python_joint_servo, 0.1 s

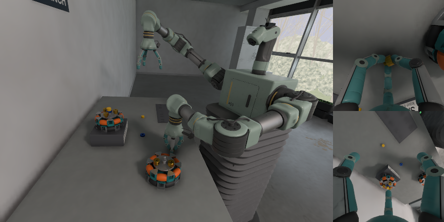R joints 142 53 -117 80 -120 143 59, 450 -412 364, 0 0 -100, 0 100 0, 139, tips 0 -77 147, 67 39 147, -67 39 147. L joints 82 9 -89 99 -134 109 114, 436 -43 23, 0 -2 -100, 51 86 -1, 15, tips 0 15 146, 13 -9 145, -13 -9 146. Torso joints 339. Base. Camera 756 522 513, -40 -82 -41, -91 41 7
right.servo_j([2.473, 0.925, -2.043, 1.404, -2.092, 2.493, 1.026])
right.gripper.move(0.139)
right.move_thumb(0.000, -0.077, 0.147)
right.move_index(0.067, 0.039, 0.147)
right.move_middle(-0.067, 0.039, 0.147)
left.servo_j([1.425, 0.151, -1.552, 1.728, -2.336, 1.909, 1.997])
left.gripper.move(0.015)
left.move_thumb(0.000, 0.015, 0.146)
left.move_index(0.013, -0.009, 0.145)
left.move_middle(-0.013, -0.009, 0.146)
torso.move(0.339)
base.move(0.000, 0.000, 0.000)

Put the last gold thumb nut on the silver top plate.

right.servo_j([2.470, 0.924, -2.039, 1.408, -2.091, 2.492, 1.033])
right.gripper.move(0.120)
right.move_thumb(0.000, -0.067, 0.146)
right.move_index(0.057, 0.033, 0.147)
right.move_middle(-0.057, 0.033, 0.147)
left.servo_j([1.470, 0.232, -1.518, 1.783, -2.234, 1.806, 1.665])
left.gripper.move(0.001)
left.move_thumb(0.000, 0.002, 0.139)
left.move_index(0.001, 0.000, 0.138)
left.move_middle(0.000, 0.001, 0.138)
